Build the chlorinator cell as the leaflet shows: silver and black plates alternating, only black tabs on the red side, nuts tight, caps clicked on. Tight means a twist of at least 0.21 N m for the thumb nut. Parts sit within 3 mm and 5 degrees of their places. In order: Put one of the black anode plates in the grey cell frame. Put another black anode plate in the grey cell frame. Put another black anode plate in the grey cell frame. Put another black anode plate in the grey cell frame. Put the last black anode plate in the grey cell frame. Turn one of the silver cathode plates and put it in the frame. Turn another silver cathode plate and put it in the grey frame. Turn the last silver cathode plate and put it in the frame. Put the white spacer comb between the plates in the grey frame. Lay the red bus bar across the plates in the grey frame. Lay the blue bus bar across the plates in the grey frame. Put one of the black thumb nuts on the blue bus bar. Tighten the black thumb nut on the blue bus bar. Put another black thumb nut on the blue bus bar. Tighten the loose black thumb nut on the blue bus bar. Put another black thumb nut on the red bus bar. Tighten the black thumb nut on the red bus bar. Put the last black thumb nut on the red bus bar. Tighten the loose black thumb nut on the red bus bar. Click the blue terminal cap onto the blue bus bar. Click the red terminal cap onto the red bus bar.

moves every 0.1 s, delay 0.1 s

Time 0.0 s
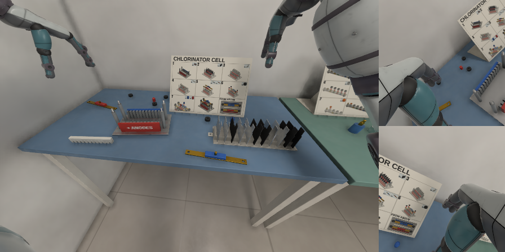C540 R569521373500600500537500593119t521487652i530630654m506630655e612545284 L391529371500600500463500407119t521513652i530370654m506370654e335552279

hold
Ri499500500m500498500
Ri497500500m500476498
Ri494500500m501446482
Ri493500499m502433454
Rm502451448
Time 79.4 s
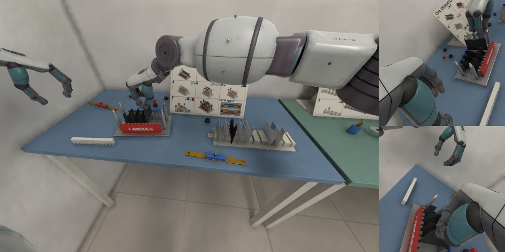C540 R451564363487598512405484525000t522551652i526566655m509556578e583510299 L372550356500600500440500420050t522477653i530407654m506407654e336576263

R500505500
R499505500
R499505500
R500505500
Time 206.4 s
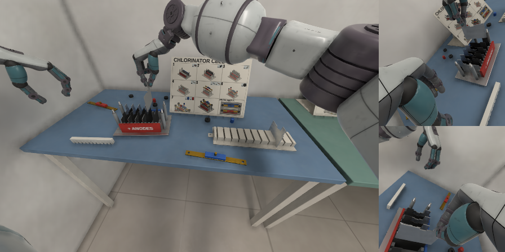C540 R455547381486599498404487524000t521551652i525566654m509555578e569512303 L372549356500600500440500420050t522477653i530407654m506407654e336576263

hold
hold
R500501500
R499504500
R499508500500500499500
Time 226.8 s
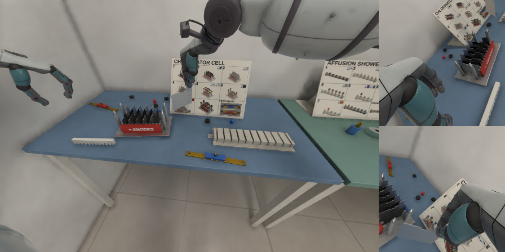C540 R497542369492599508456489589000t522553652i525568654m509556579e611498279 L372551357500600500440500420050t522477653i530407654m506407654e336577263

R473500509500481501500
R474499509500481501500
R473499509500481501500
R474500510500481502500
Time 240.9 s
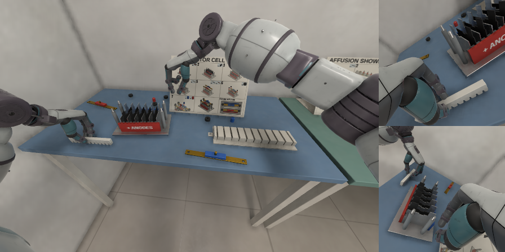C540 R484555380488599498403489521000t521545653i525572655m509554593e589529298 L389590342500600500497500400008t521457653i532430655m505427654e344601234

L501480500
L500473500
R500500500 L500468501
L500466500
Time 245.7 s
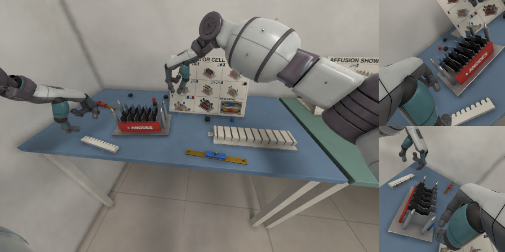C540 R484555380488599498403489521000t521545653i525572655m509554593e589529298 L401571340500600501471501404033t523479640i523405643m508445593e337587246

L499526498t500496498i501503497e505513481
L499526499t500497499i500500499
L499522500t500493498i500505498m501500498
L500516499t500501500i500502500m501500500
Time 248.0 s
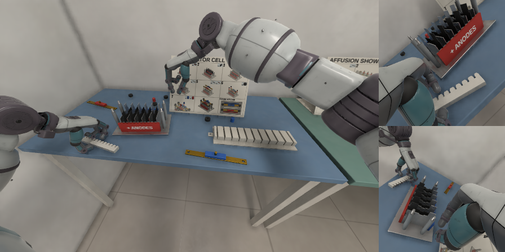C540 R484555381488599498403489521000t521545653i525572655m509554593e589529298 L400597339500600501466501406022t524471633i525413635m508445593e343600229

L500501500
L500502500
L500503500
L500503500
L500503500
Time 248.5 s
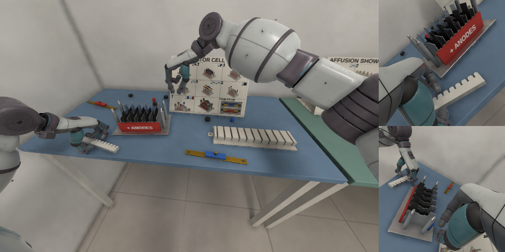C540 R484555381488599498403489521000t521545653i525572655m509554593e589529298 L400597339500600500466500406022t524471633i525413635m508445593e343601229

L500503500
L499503500
L499503500
L500504501
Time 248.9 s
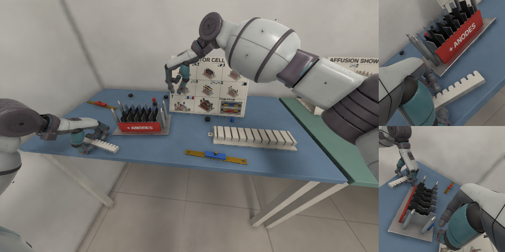C540 R484555381488599498403489521000t521545653i525572655m509554593e589529298 L400599339500600500466500406022t524471633i525413635m508445593e344601228

L500504501
L500500500
hold
hold
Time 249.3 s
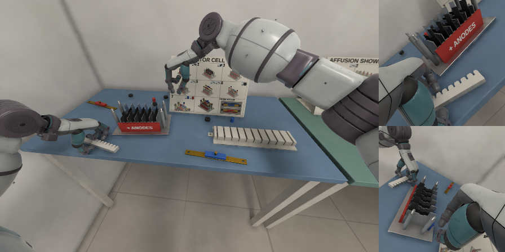C540 R484555381488599498403489521000t521545653i525572655m509554593e589529298 L400599339500600501466501406022t524471633i525413635m508445593e344601228

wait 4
Lt500496500i500503501
Lt500495500i500504501
Li500505500
Li501505500
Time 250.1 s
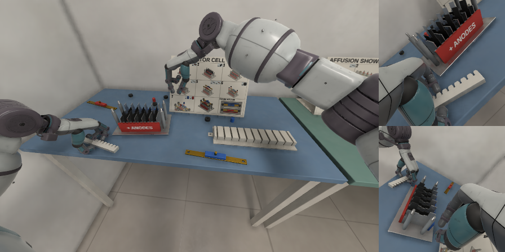C540 R484555381488599498403489521000t521545653i525572655m509554593e589529298 L400599339500600501466501406017t524468633i525416635m508445593e344601228

Lt500498500i501505500
Li501505500
Li499500500
Lt500500499i500501499m500500499
L500501500t500498498i500503498m501501496
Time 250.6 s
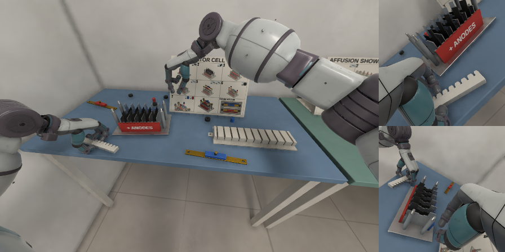C540 R484555381488599498403489521000t521545653i525572655m509554593e589529298 L400599339500600501466501406013t524466634i526420635m508445593e344601228

hold
L500501500t501497499i501504499m500500496
Lm500500496
L500501500m500500496
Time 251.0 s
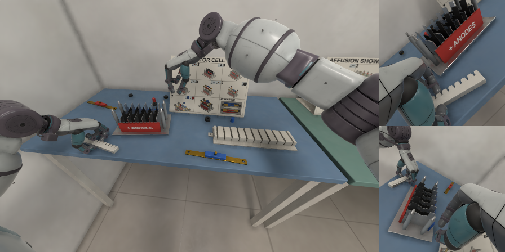C540 R484555381488599498403489521000t521545653i525572655m509554593e589529298 L400599339500600501466501406012t524465633i526421634m509446588e344601228

Lt500497499i500504499m500500496
Lm500500496
hold
L500502500m500500496
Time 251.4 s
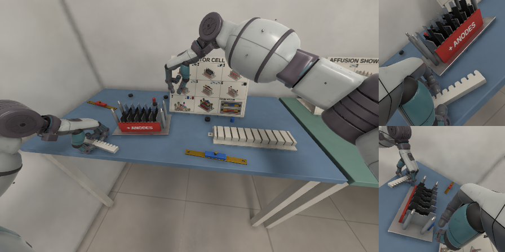C540 R484555381488599498403489521000t521545653i525572655m509554593e589529298 L400599339500600501466501406011t524465633i526421634m509446583e344601228

hold
L500501500
Lm500499498
hold
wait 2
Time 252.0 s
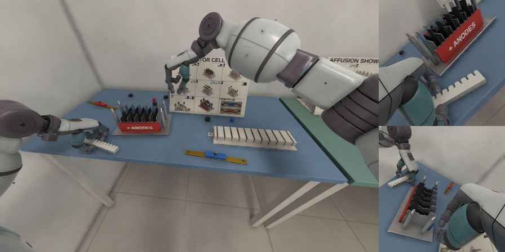C540 R484555381488599498403489521000t521545653i525572655m509554593e589529298 L400599339500600501466501406012t524465633i526421635m509445579e344601228

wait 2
L500497500
L500493500
L500491500
L500491500
L500490500
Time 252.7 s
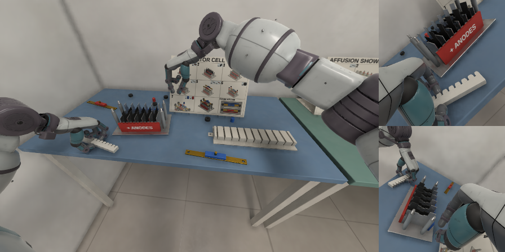C540 R484555381488599498403489521000t521545653i525572655m509554593e589529298 L400597339500600501466501406012t524465633i526421635m509445579e343601229

L501491500
L501494500
hold
hold
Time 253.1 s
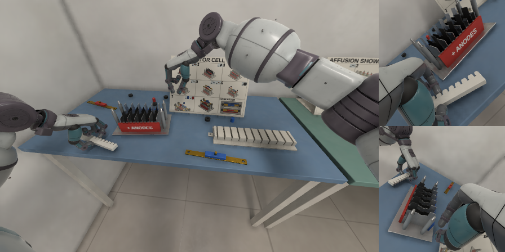C540 R484555381488599498403489521000t521545653i525572655m509554593e589529298 L400594339500600501466501406012t524465633i526421635m509445579e342599231

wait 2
Rt500498501i499503501m500500501
Rt499486503i499517503m499502514
Rt499466504i501537503m498514538
Rt501455501i503547499m497548556
Rt501457496i506539495m498571545
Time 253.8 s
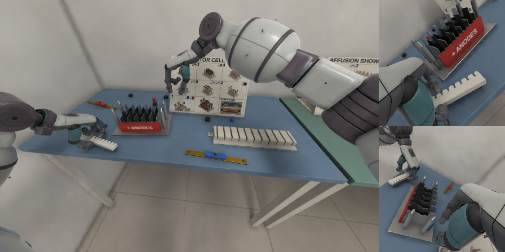C540 R484555381488599498403489521022t520530656i524590658m508556610e589529298 L400594339500600501466500406012t524465633i526421635m509445579e342599231

Rt501472495m499561522
Rm500528502
Rm500511499
hold
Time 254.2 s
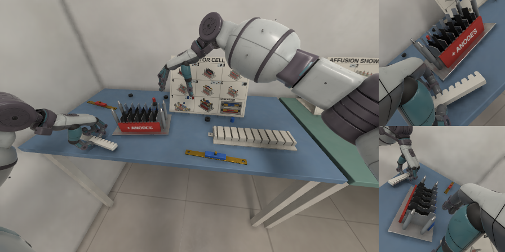C540 R484555381488599498403489521117t521488652i529625655m506626655e589529298 L400594339500600501466501406012t524465633i526421635m509445579e342599231

R499498498t500505501i501500499m500497500 L498499501
R497494495500502501500t500509501i501496499m500490500 L496498502500499500500
R493488489501504502500t500511501i500493499m500488500 L493497504499498500500
R489482483501505503500t500511500i500493499m500489500 L491496505499498500500
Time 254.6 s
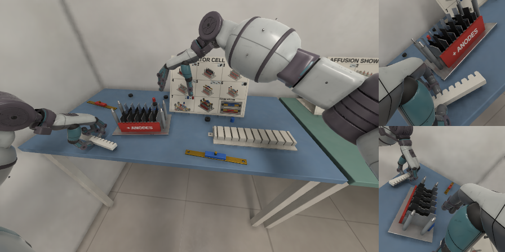C540 R484554380488599498403488522112t522491653i530623656m506624654e590529298 L399594339500600500467500406012t524465633i526421635m509445579e342599231

R485480480501506504500t500510500i500493499m500489500 L489495505498498501500
R483482479501507505500t500511500i500492500m500489500e513491493 L487496505498497501500
R481487478502507506500t500511500i500490500m500489500 L487497506498496501500
R479492477503508506500t500511500i500490500m500489500 L488496506498496501500
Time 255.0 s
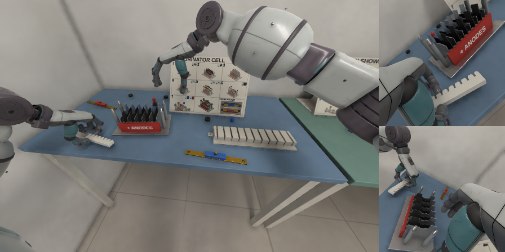C540 R478547372483598501406483530086t522505653i530612654m506610654e595526295 L395592341499600498470498405012t524465633i526421635m509445579e341597233

R478497476503508506500t500511500i500489500m500489500 L489495506497495501500
R477498476503508506500t500510500i500489500m500489500e512493493 L490495506497494501500
R477499477504509507500t500509500i500489500m500489500 L491496506496493501500
R477499478504509507500t500509500i500489500m500495500 L492497505496493501500
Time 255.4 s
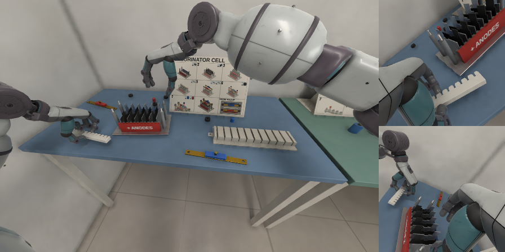C540 R468545363476597508412474540059t522518653i530599655m506596654e599523292 L390590344499600494477494403012t524465633i526421635m509445579e339594236

R476499477504508507500t500507500i500495500m500496500 L494497505495493501500
R476499477504508506500t500502500i500496500 L495497504495493501500
R475499477505508506500t500498500i501500500m500500501e498490500 L495497504495492500500
R475500477505509505500t500503500i500496500m500498500 L495498504496492500500
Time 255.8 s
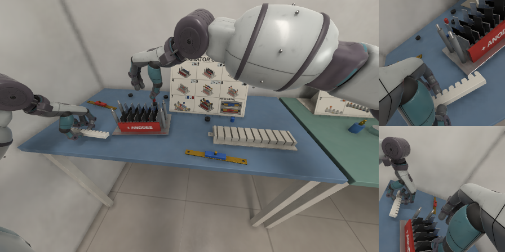C540 R458544354469593517420464549043t522526653i530590655m506589654e601519291 L387589345499599487487487402012t524465633i526421635m509445579e337589241

R474500477505509505500t500501500i500499500m500499500 L496498504496493500500
R474500478505508506500t500503500i500498500 L496498504496493500500
R474503479505508506500t500501500i500501500 L496498503495493500500
R474505481505508506500 L497498503495493500500
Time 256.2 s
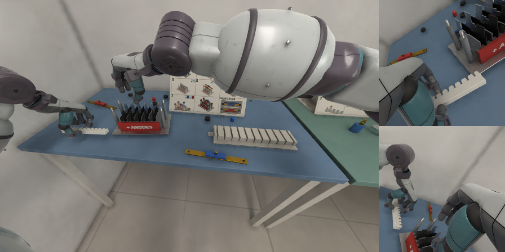C540 R447543345464589528430455555040t522527653i530587655m506588655e598520293 L385587347501598481498481402012t524465633i526421635m509445579e336585244

R472507482506508506500 L497498503495493500500
R472509485506508505500 L496499503496493500500
R472511487506507505500 L496499503496493499500e497488505
R472513488506507505500 L496498503496492499500
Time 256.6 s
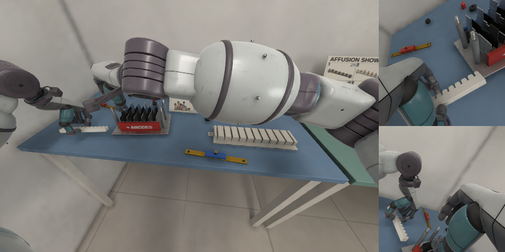C540 R436545338461584538441445559040t522528653i530588655m506588655e588533299 L384587347503597475508474404012t524465633i526421635m509445579e334581248

R472514488507507505500 L496498503496492499500e494481504
R472515488507507505500e465527509 L496499503495493499500
R471515488507507505500e465509509 L496498503495493499500e493481504
R470515489507507505500e463505508 L496498503496493499500e494482503
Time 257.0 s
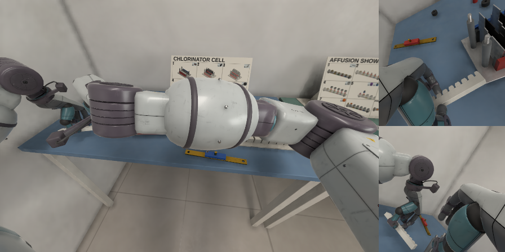C540 R425551334459577549451436559040t522528653i530588655m506588655e574546303 L383587349508595469517468407012t524465633i526421635m509445579e332575250

R470514488507507505500 L496498502496493499500e495482502
R471514488507507505500 L495498502496493498500e496485503
R475513489506506504500e461533501 L495498503496492498500t499498500i501505498
R480512491505505502500 L496498503496493498500
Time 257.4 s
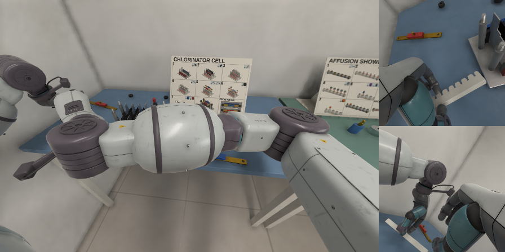C540 R413556330459569560462427557040t522528653i530588655m506588655e559552306 L381587350513592464526462411012t524465633i526421635m509445579e330569252

R488507495503504501500 L496498503496493498500
R494502497502502501500 L496497503496493498500
R499501499 L496498502496493498500e498490504
L497498502496493498500
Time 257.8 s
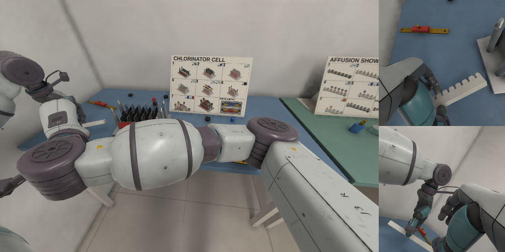C540 R407559328461564566467424555040t522528653i530588655m506588655e550559305 L380585350520590461534456417012t523465634i526421635m509445579e330566254

L497499502496493498500e497487501
L497499503497495498500
L498499502499497499500e498490500
hold
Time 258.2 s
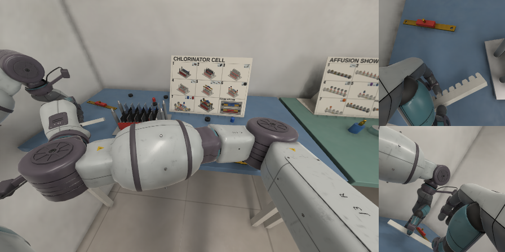C540 R407559328461564566467423555040t522528653i530588655m506588655e550559305 L379585351526587458540450423012t523465634i526421635m509445579e329562255

hold
L500500500500500500500
hold
hold
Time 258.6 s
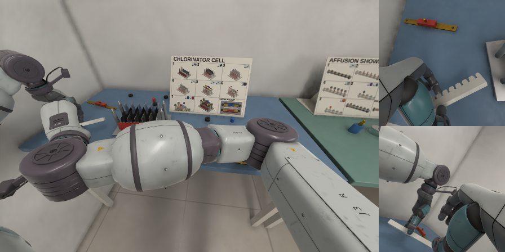C540 R407559328461564566467423555040t522528653i530588655m506588655e550559305 L378585352527587458541450423012t523465634i526421635m509445579e329561255

R498502502501500500500
R496505505502501501500
R494509509503502501500e493520496
R492511511504503501500e490534492 Lt501497499
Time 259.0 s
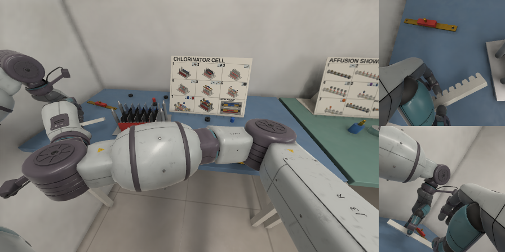C540 R406560329461563567468422554040t522528653i530588655m506588655e549560305 L378585352527587458541450423012t523465634i526421635m509445579e328561255

R491513512505503502500e488542488
R491512512505503502500e488539487
R492513511505503502500
R492512510505503502500e490527489
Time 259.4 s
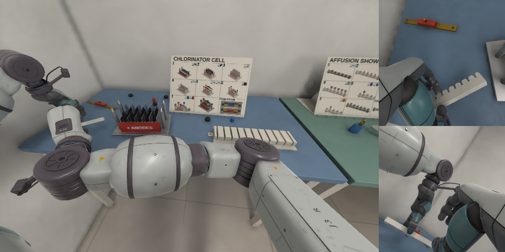C540 R403565334463558572472418550040t522528653i530588655m506588655e544574301 L378585352527587458541450423012t524465634i526421635m509445579e329560255

R493510508504502501500e491526489
R495508506503501501500e493523490
R498504504
hold
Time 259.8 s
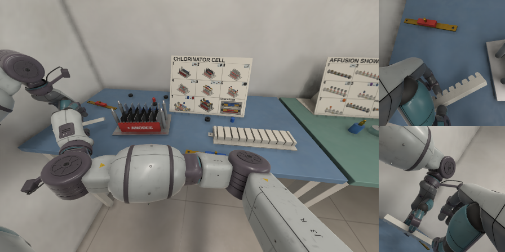C540 R400569338464554576474416547040t522528653i530588655m506588655e541584297 L378585351527587458541450423012t524465634i526421635m509445579e329560255

hold
hold
hold
Re500488505
Re501474512
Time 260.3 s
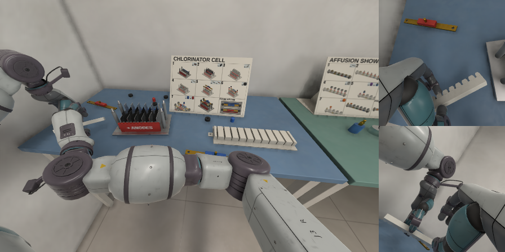C540 R400569338463553576474415547040t522528653i530588655m506588655e541585296 L378585351527587458541450423012t524465634i526421635m509445579e329560255

Re502465515
Re501457517
Re500455516
Re498460512
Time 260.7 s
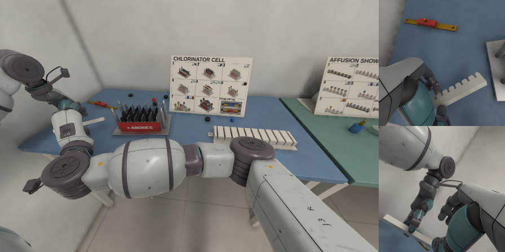C540 R400569338463553576475415547040t522528653i530588655m506588655e542573301 L378585351527587458541450423012t524465634i526421635m509445579e329560255

Re497459511
Re496463509
Re494462508
Re495472505
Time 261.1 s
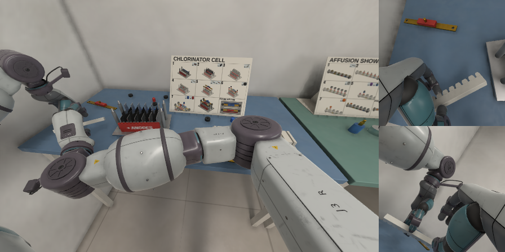C540 R400569338463553577475415546040t522528653i530588655m506588655e541558306 L378585351527587458541450423012t524465634i526421635m509445579e328560255

Lt501497498i500503499
hold
hold
R500500501 L500500500
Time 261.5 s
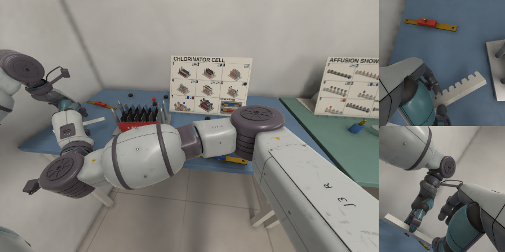C540 R400569338463553576474415547040t522528653i530588655m506588655e540551307 L378585351527587458541450423012t525465633i526421635m509445579e329560255

R498502503e499506499
R497504505e499515497
R495506509500501500500e499525495
R495508512e498531493
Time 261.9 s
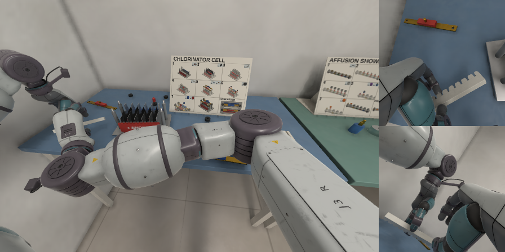C540 R399570339464553576474415547040t522528653i530588655m506588655e540554307 L378585351527587458541450423012t525465633i526421635m509445579e329561255

R494509513e498534492
R494509514e498534491
R494509514e497534490
R494509514e496532489
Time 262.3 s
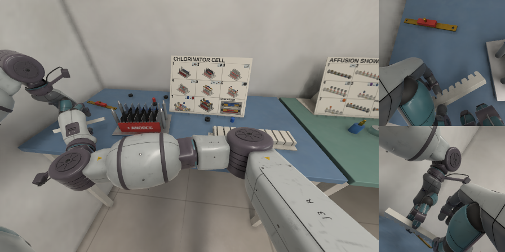C540 R397573345464554577475416547040t522528653i530588655m506588655e539566304 L378585351527587458541450423012t525465633i526421635m509445579e329561255

R496507511e497526490
R497506508e498519493
hold
hold
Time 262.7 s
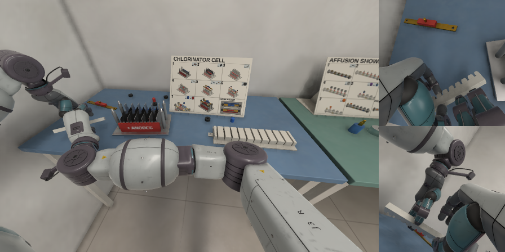C540 R395576349464553577475416547040t522528653i530588655m506588655e537577300 L378585351527587458541450423012t525465633i526421635m509445579e328560255

hold
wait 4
L500499499
L501498498
L502497496500501500500
